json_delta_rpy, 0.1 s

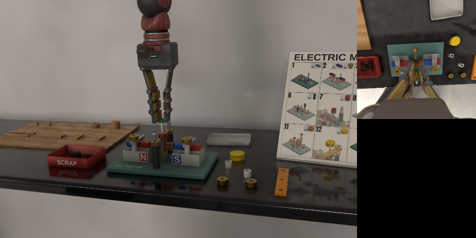R 439 -485 138, 0 0 -100, -28 -96 0, 14. Camera -516 -565 376, 97 4 -26, 3 -100 -5

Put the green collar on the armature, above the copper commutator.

{"arm": {"position": {"x": 0.4, "y": -0.2, "z": -2.8}, "grip": 0.07}}
